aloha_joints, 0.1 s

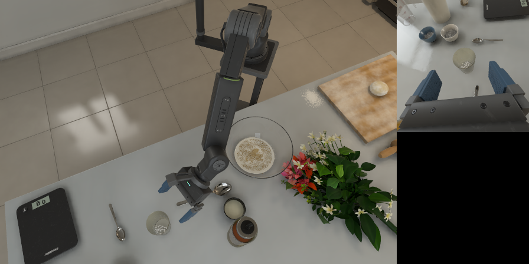R joints -2 50 93 -117 30 -39, 642 -34 166, 71 -42 -56, -51 -86 -1, 94. Camera 748 107 900, -42 -20 -89, -37 93 -3
[-0.040, 0.878, 1.623, -2.037, 0.522, -0.689, 1.00]

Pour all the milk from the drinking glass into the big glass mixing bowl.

done
